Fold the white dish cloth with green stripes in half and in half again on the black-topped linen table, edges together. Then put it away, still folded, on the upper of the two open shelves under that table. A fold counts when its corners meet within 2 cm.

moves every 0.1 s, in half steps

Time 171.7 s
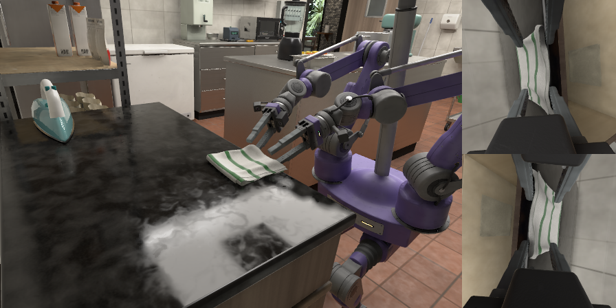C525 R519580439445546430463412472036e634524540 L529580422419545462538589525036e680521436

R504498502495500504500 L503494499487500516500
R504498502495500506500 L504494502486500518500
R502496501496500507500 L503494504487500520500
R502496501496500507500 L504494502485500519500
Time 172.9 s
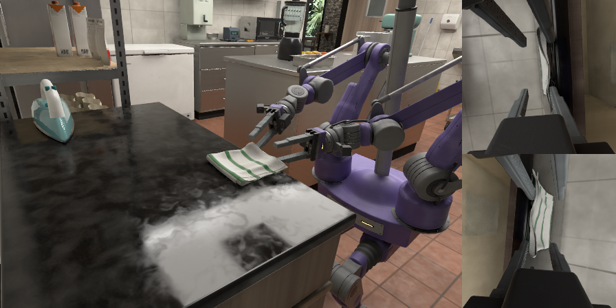C525 R520578439440534427473406479036e637526541 L530576423411508456507600503036e675520435

hold
R498498499497500501500 L498498499
R498496499496500503500 L495496497
R496496498 L494498495
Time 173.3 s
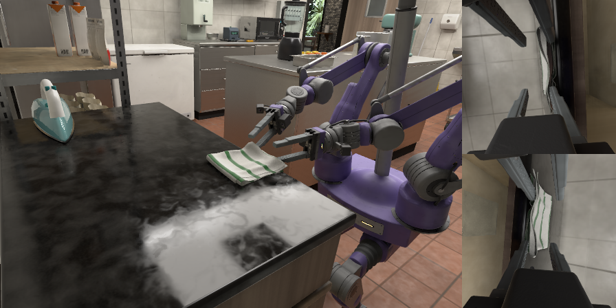C525 R520577439440532427474405480036e637526541 L530576423411508456507600503036e674520435

R496498498499500502500 L494500495
R496498495499500502500 L492500494
R494496495499500502500 L493500496
L496500498
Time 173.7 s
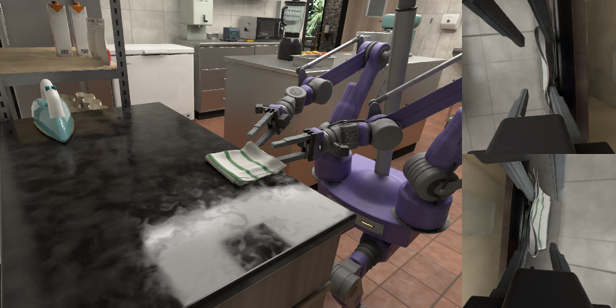C525 R519577438440531426475405481036e636525541 L528576422411508456507600503036e673520436

L498500499
hold
hold
R499500497504500493500 L498500499507500490500
R500500496508500489500 L497500496515500481500
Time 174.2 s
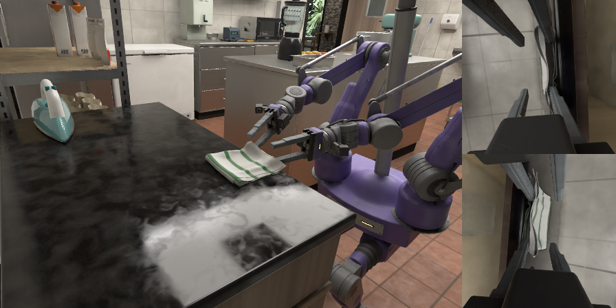C525 R519577438440533427473406480036e636525540 L528576421411511456510599505036e674520436

R499502497512500486500 L497500496517500477500
R496502498512500486500 L496502498516500479500
R495502497510500485500 L496502498516500479500
R496500498510500485500 L496502498517500477500
